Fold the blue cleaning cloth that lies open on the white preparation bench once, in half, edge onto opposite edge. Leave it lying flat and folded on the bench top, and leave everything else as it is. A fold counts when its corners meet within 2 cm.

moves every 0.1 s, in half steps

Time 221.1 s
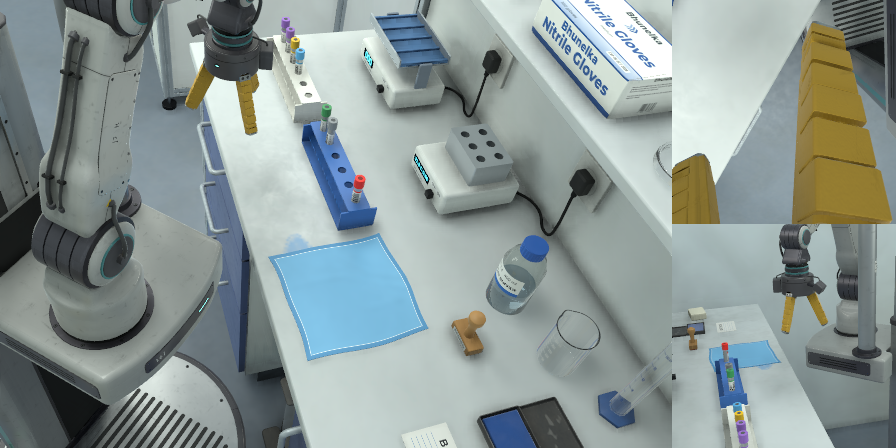C549 R478686468500600500456500410101e452599412

R502500496500500500460
R514504469500500500460
R534512423500500500460
R550518387
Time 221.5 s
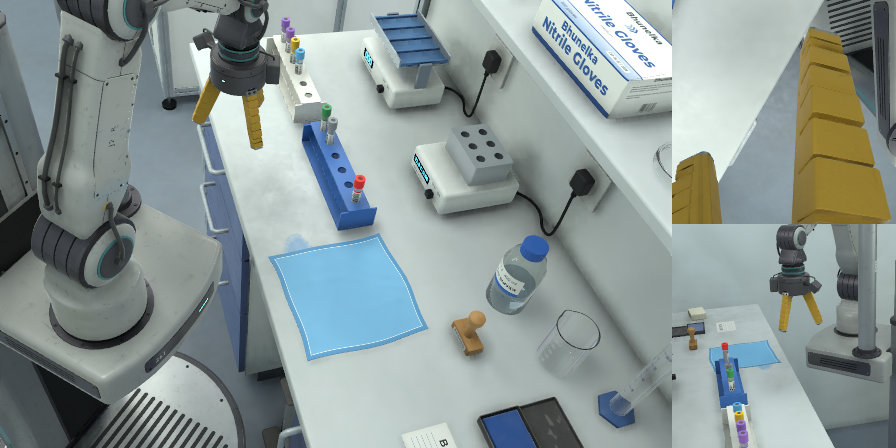C549 R483688458500600500456500410094e452598408

R558522368500500500460
R563526357500498500460
R564530351500498500460
R564534349500498500460
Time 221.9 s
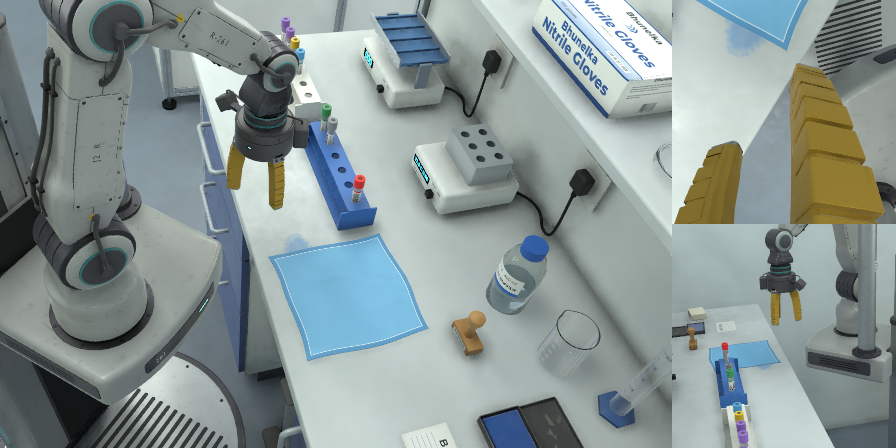C549 R496694428500600500457500410061e452595396

R566536352
R562538359
R559542366
R553544379500498500500
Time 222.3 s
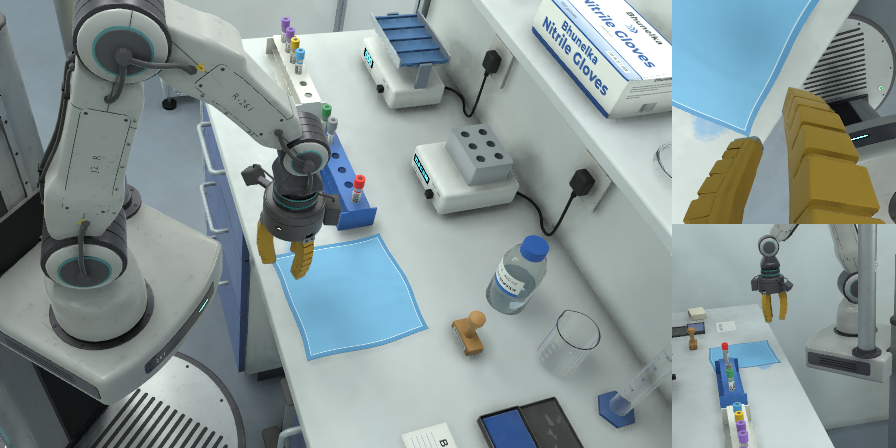C549 R509703399499600500457500410035e459596390

R548544392
R541544407
R535544421501498498500
R528544436
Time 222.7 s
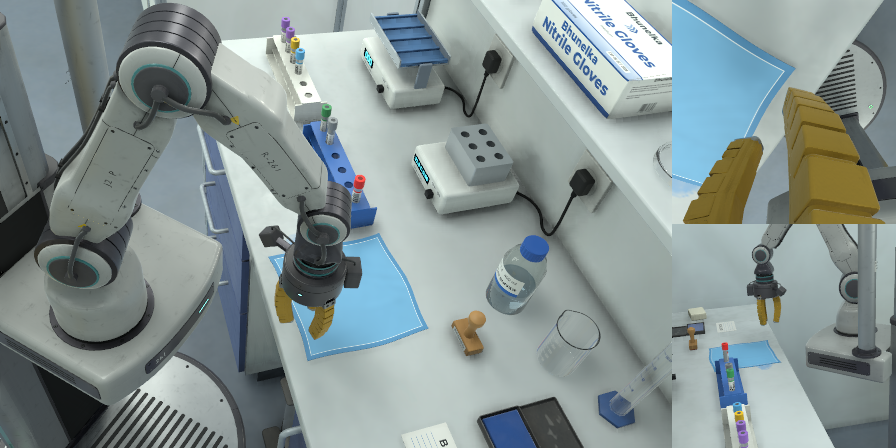C549 R517712380499600500459500409035e472600383

R523544449
R518540464
R513536475
R507534484501498498500
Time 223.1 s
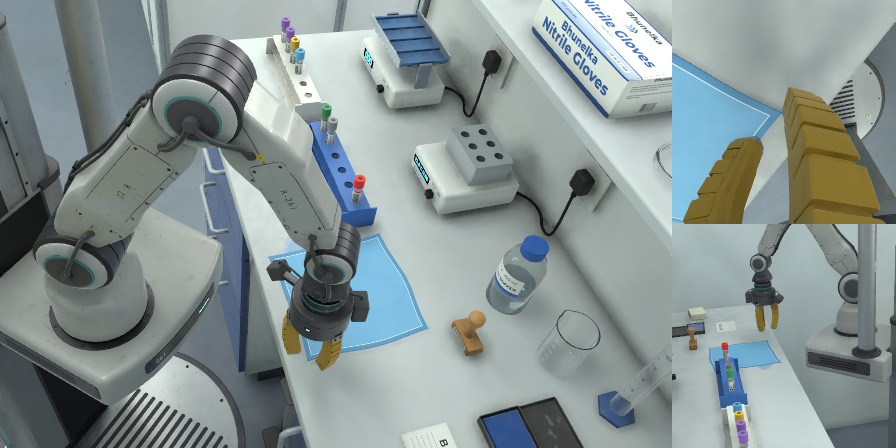C549 R520720373500600500459500409035e481605379

R502530490
R500520496
R501508498500500500500
hold
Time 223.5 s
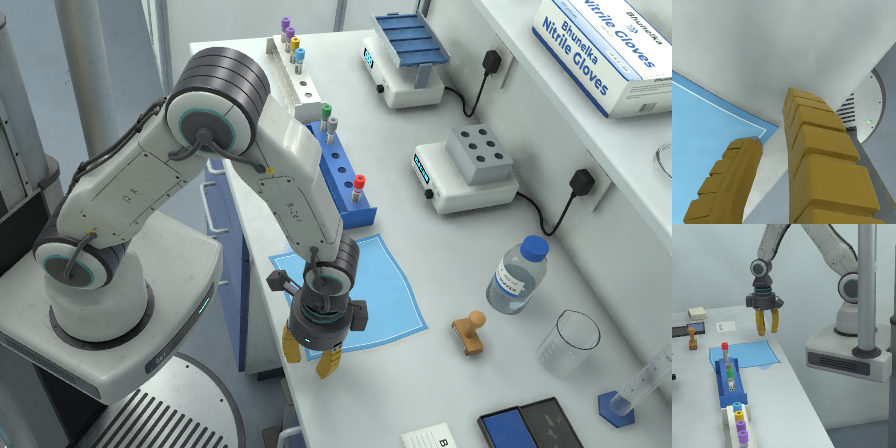C549 R521724372500600500460500409035e485607378

hold
R497502501
R497512512
R497522521
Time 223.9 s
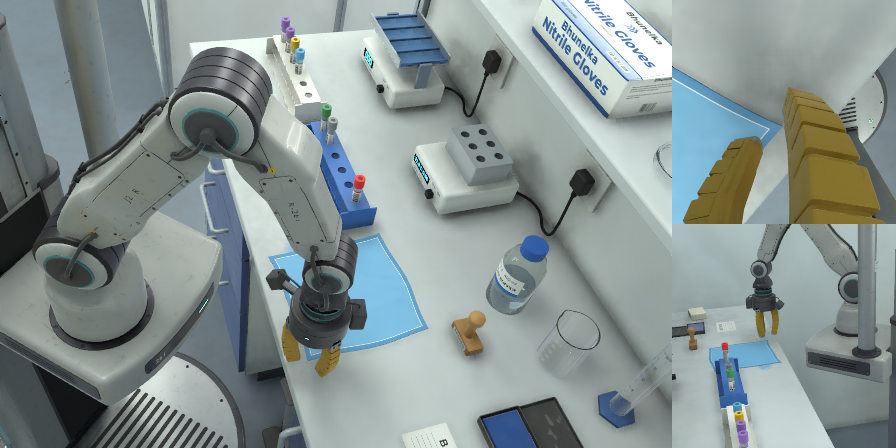C549 R520726374500600500460500409035e485608378

R497526516
R498522505
R499516497
R499510497
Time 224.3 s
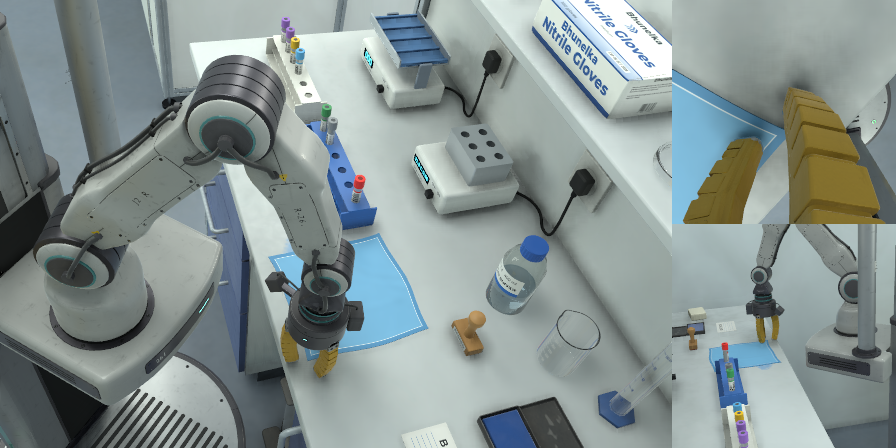C549 R520730376500600500460500409035e489610379

R501504498
hold
hold
R499504497
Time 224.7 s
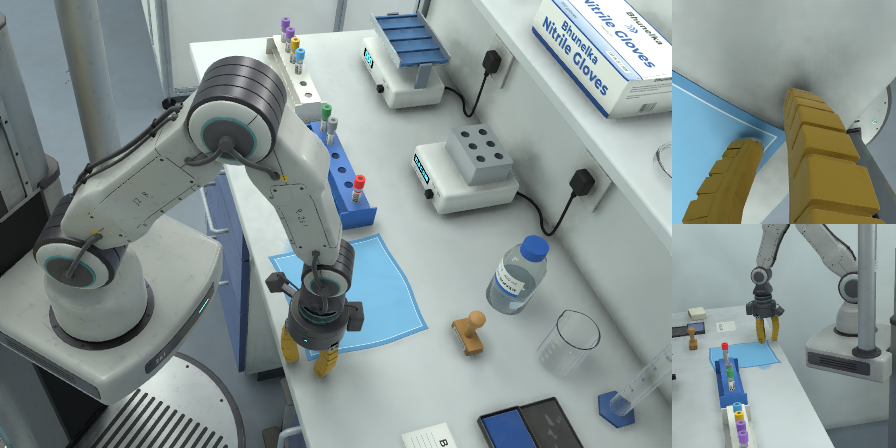C549 R520730376500600500460500409035e489610379

R499506497
hold
hold
R500506500500500500491
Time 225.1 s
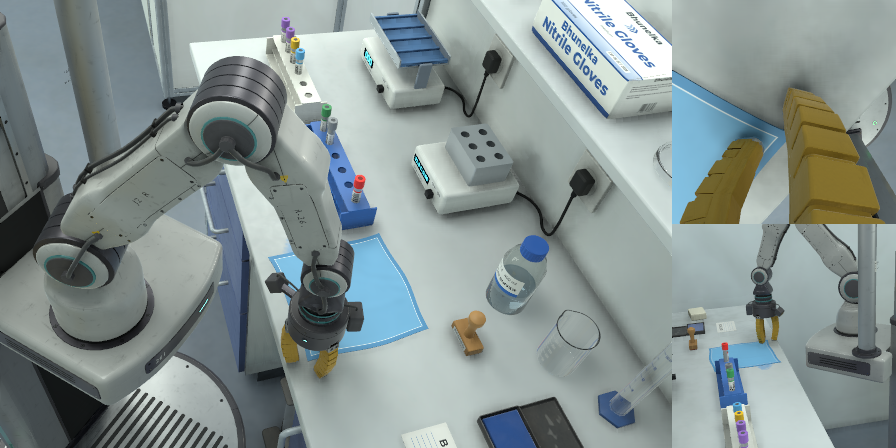C549 R520730376500600500460500409034e490611379

R501506503500500500484
R501506503
R502508505499500502477
R503508508
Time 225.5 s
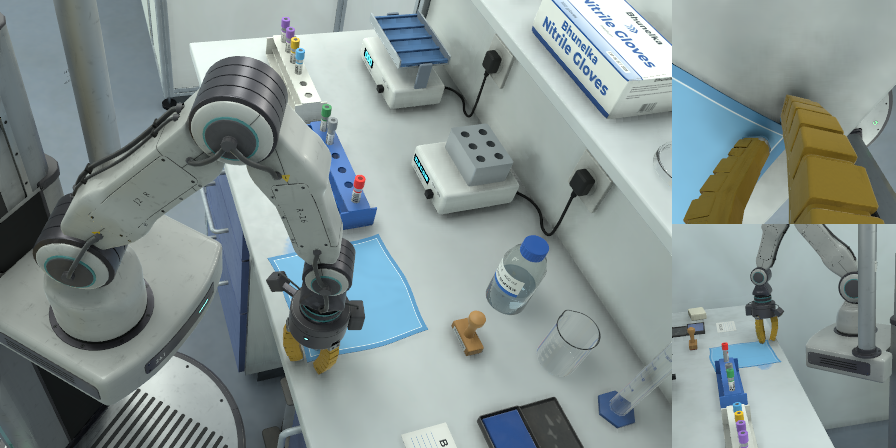C549 R521731377500600500460500408024e490611379

R503508508500500500475
R503506508
R501506507
R503506508
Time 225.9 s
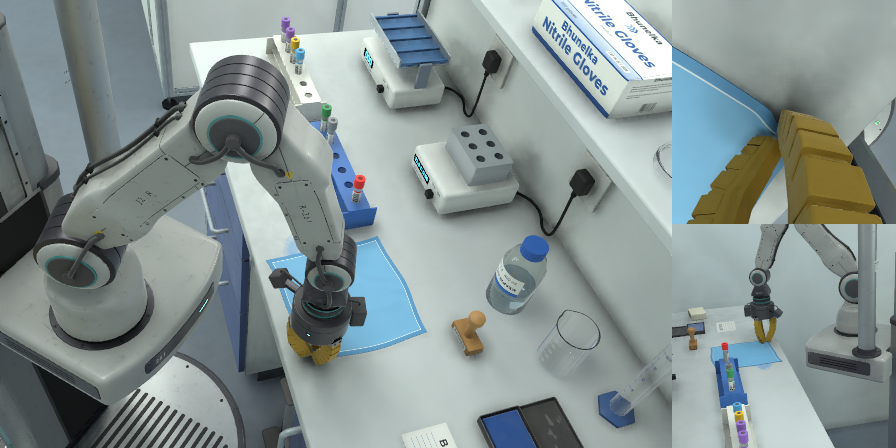C549 R521731379500600500460500408002e490611381

R503508508
R502508505
R500508504
hold
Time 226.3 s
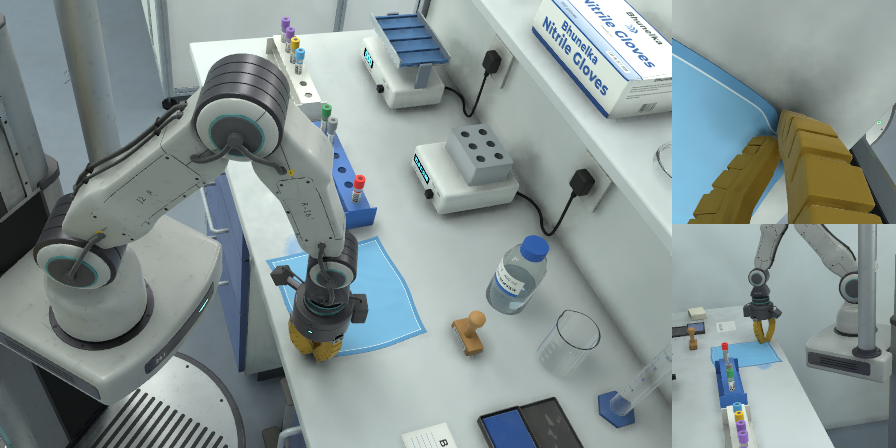C549 R522731380500600500460500408001e491611382

hold
hold
R500506500
R499498502
R498484504
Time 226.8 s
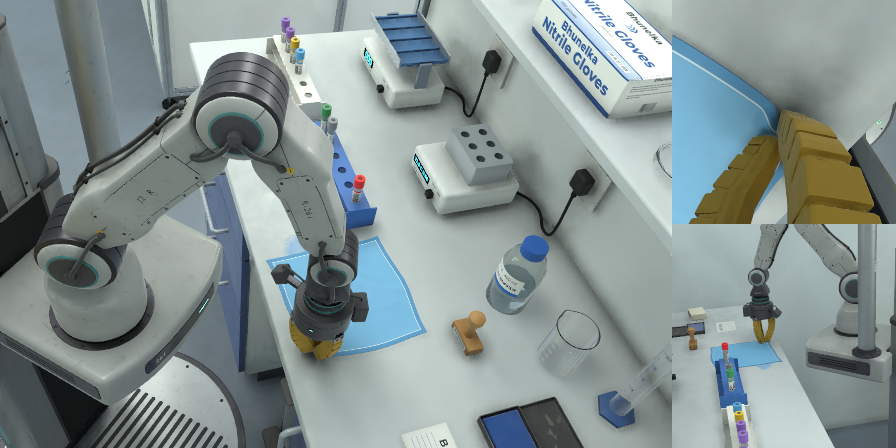C549 R522730381500600500460500408001e490611382

R499466508
R498456510
R499468506
hold
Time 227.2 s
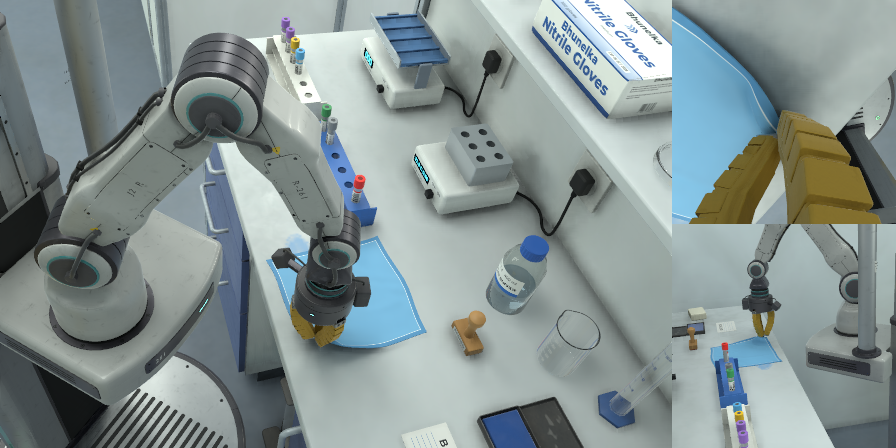C549 R522723382500600500460500408001e485607383

hold
hold
R498500499
hold
hold
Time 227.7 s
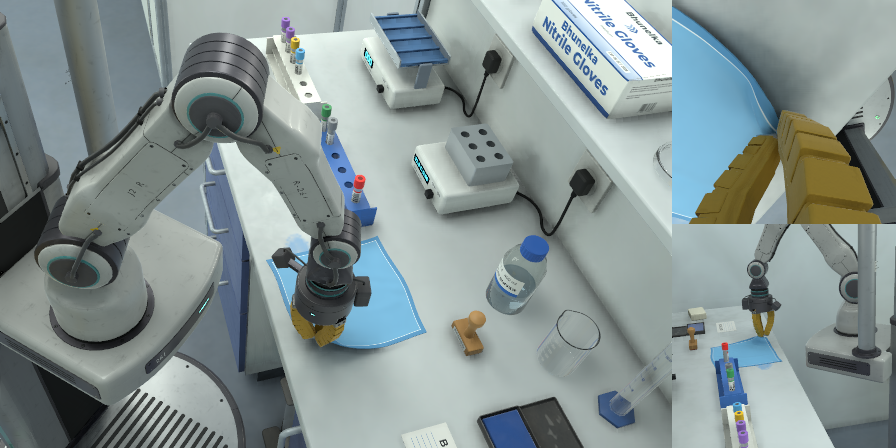C549 R522723383500600500460500408001e485607383

hold
hold
hold
hold
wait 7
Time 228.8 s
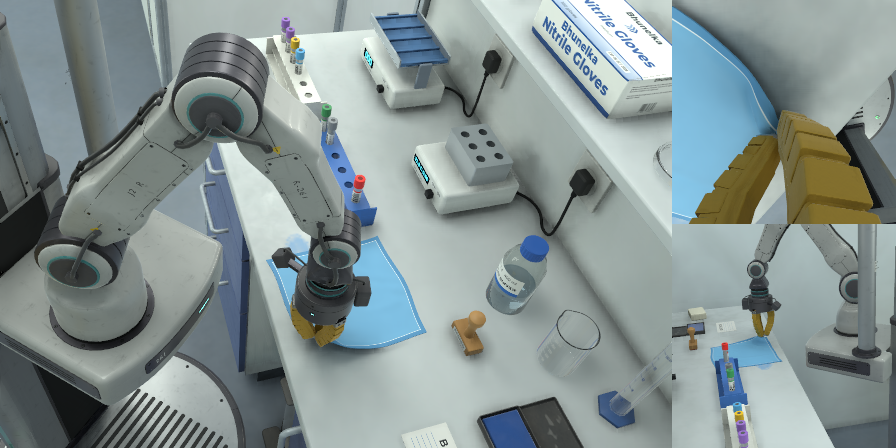C549 R522723383500600500460500408001e485607383

hold
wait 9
R498462545500486500500
R492432597500468500500
R477450645500450500500
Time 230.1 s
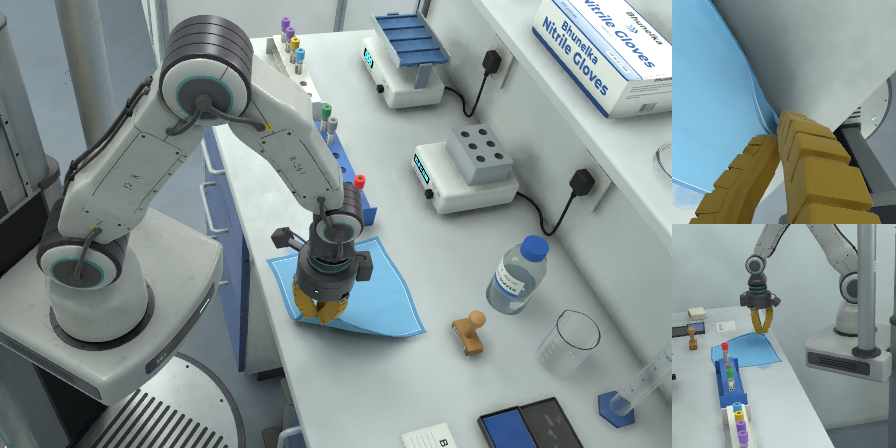C549 R521716393500600500470500404001e479604388

R462494669500440500500
R437540662500438500500
R420566631500442500500
R442550571500464500500
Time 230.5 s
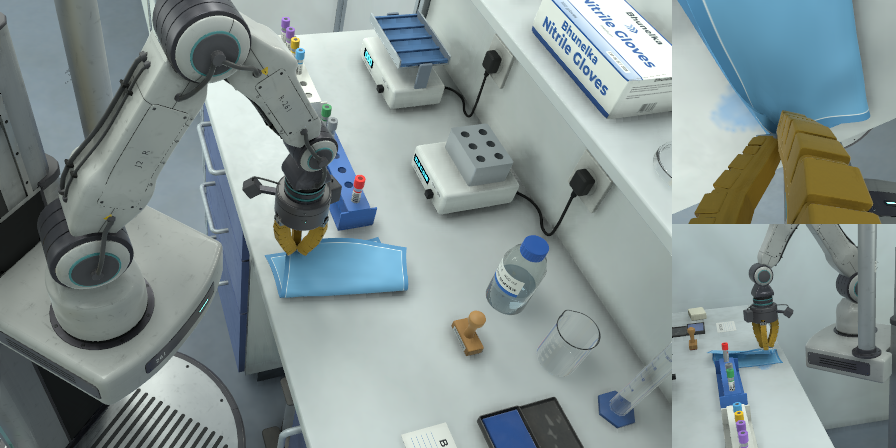C549 R509722426500600500514500401001e477606406

R477518523
hold
hold
hold
hold
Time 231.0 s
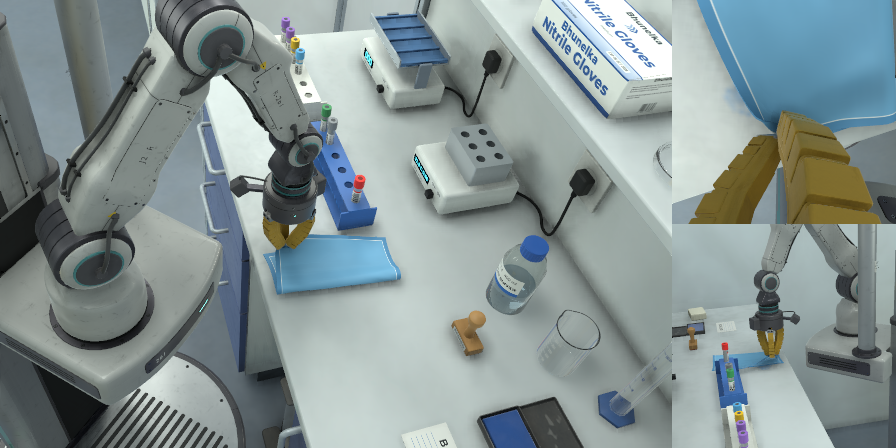C549 R506724429500600500519500402001e477606409

R499502493
R489508475
R479514458
R484510467
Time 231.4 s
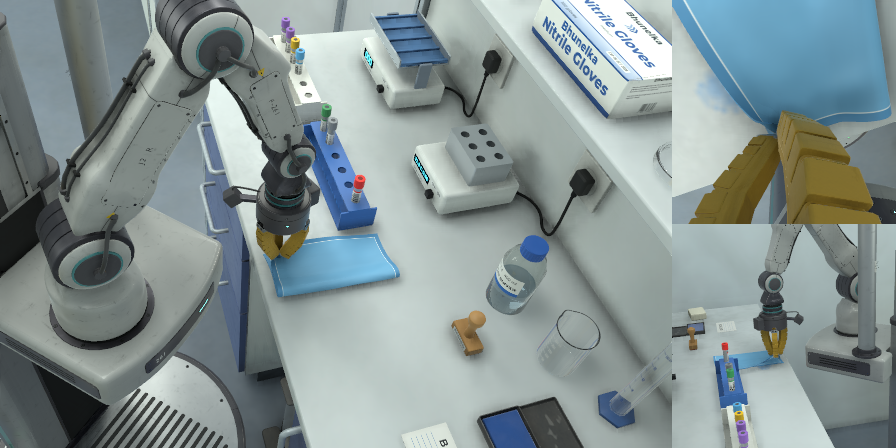C549 R504726424500600500519500402001e477606408

hold
hold
R499500497
R500500496
hold
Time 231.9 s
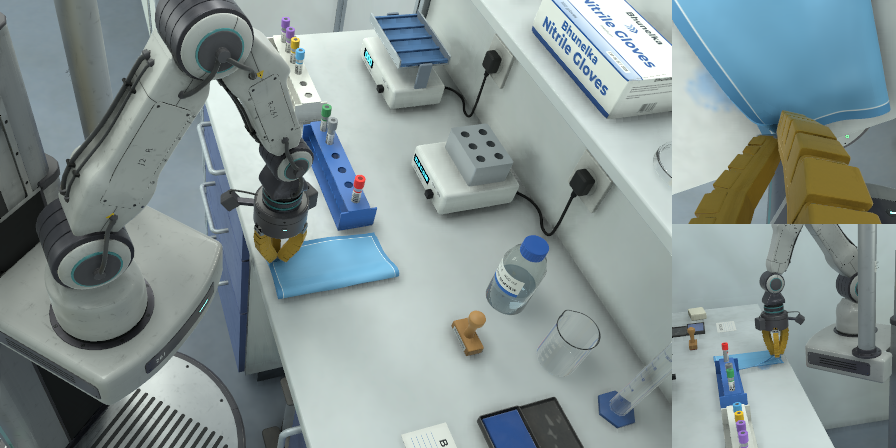C549 R503726423500600500519500402001e477606407

R501498498500498500540
hold
R501500498500500500500
hold
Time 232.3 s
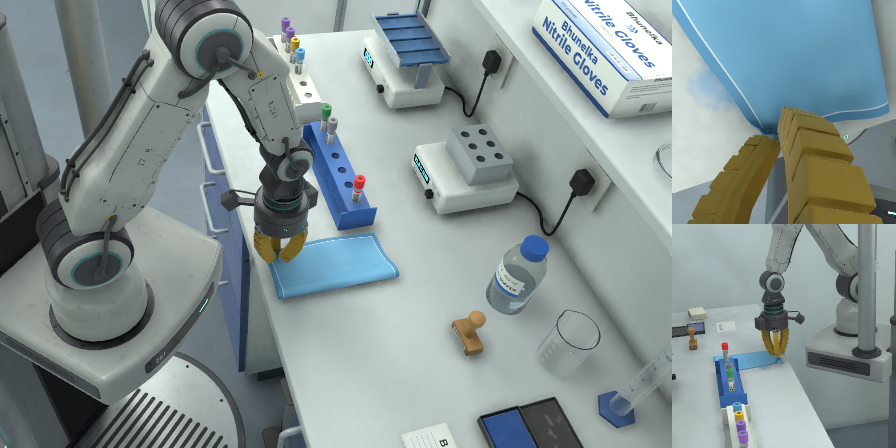C549 R503726423500600500520500402007e477606407

hold
hold
hold
hold
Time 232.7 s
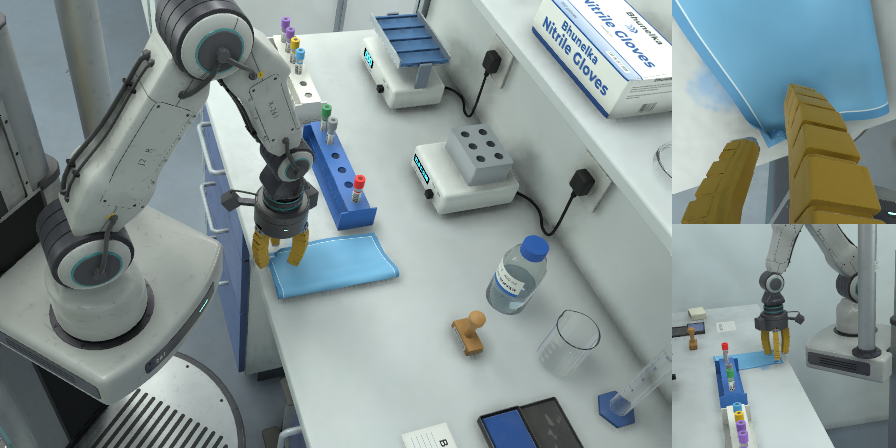C549 R503726423500600500519500402041e477606407

R499498497500502500500
R499494497500508500500
R501490498500516500500
R501488498500528500500
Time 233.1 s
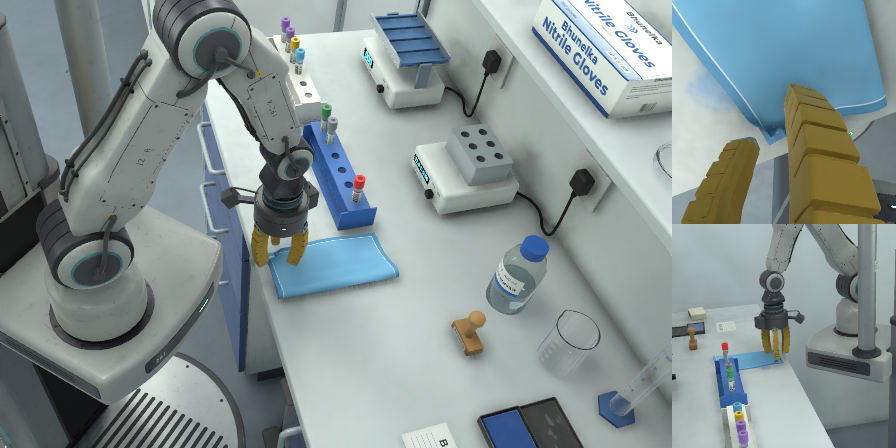C549 R503725423500600500515500401041e476605406

R501490498500534500500
R501494498500522500500
hold
hold
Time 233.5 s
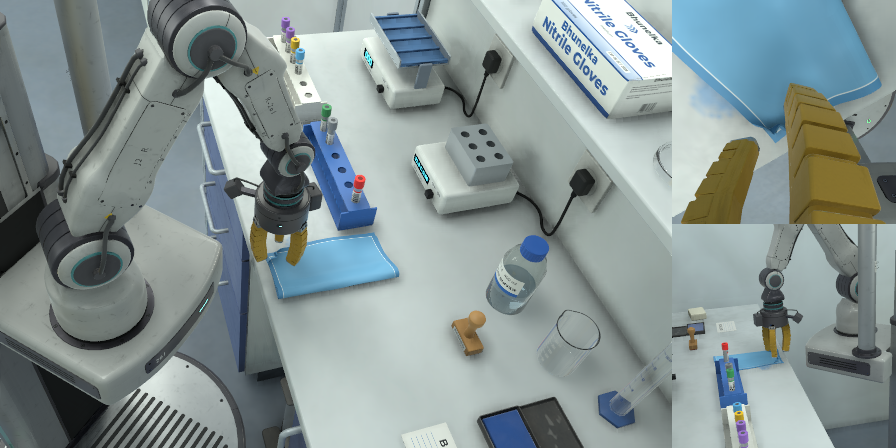C549 R503724423500600500497500400041e475605406

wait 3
R500500496
hold
hold
R498500499
R490506507
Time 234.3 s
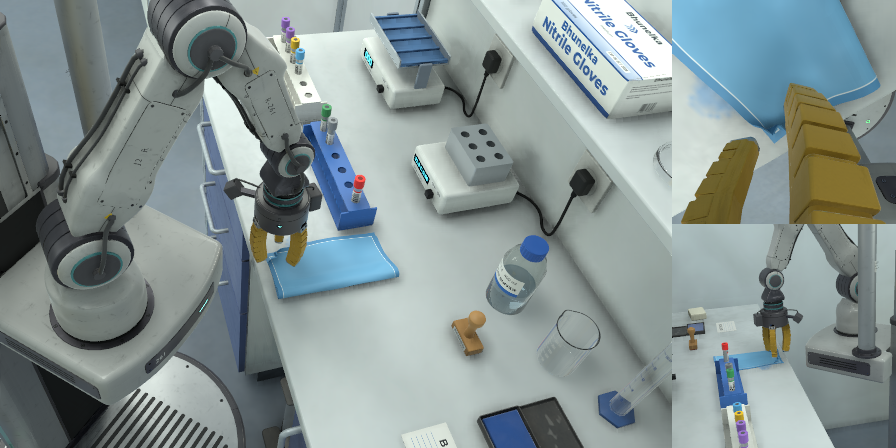C549 R503724422500600500498500400041e475605406

R480512515
R473514517
R472510514
R473508512
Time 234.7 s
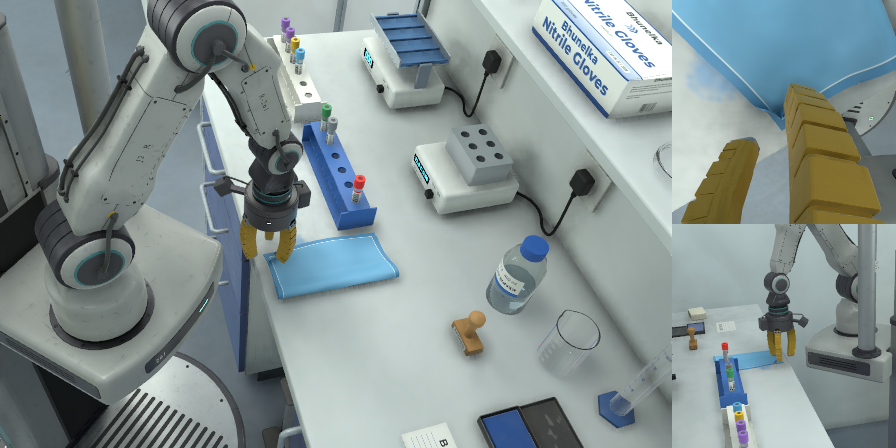C549 R498726426500600500497500400041e474605409

R475508513
R476510509
R482512507
R487512505
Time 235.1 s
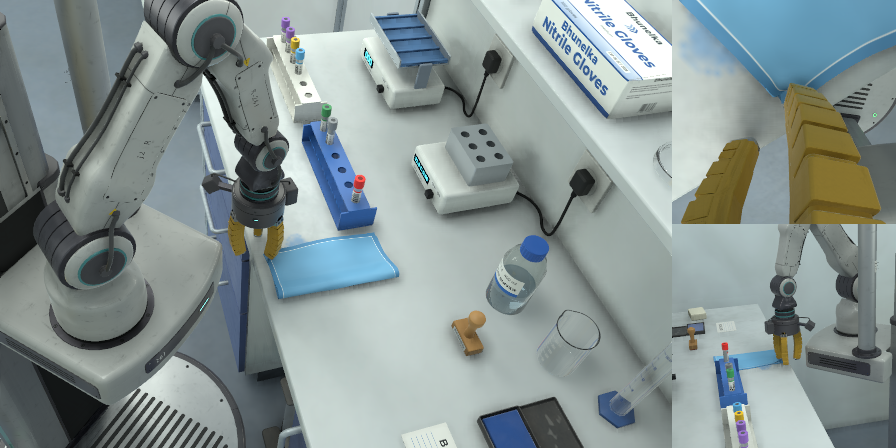C549 R493728429500600500497500400041e473606412

R492512503
R496510500
R498508499
hold
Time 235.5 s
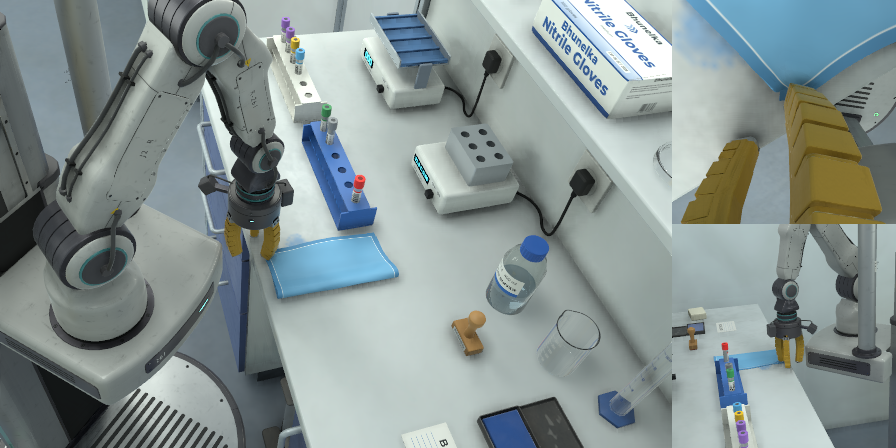C549 R492730429500600500497500400041e474607414

hold
hold
hold
hold
R499502497
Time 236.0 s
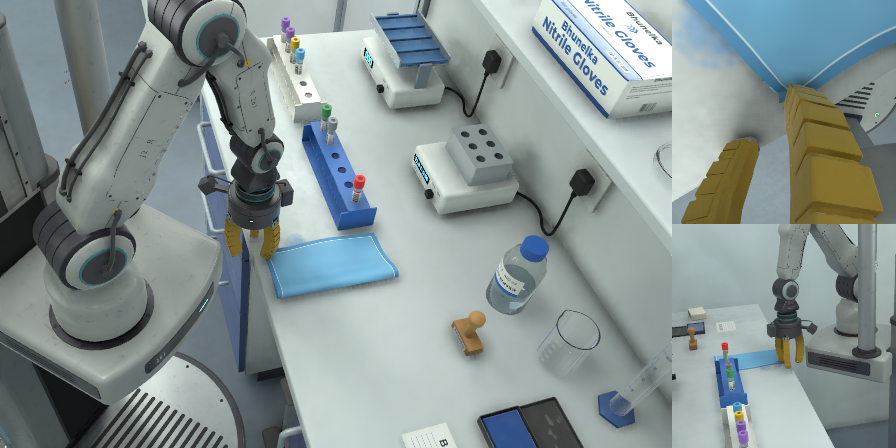C549 R492730429500600500497500400041e474607414

R499492497
R499484497
R501486498
hold
